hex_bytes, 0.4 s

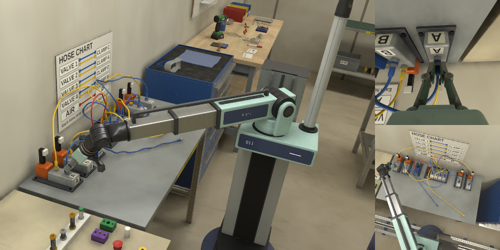R -365 933 1315, -57 80 18, -30 0 -95, 12. Base. Camera 1020, 6 46 88, 99 -12 0

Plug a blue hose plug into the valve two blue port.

7FD7FF7EB800800800BAA800800800
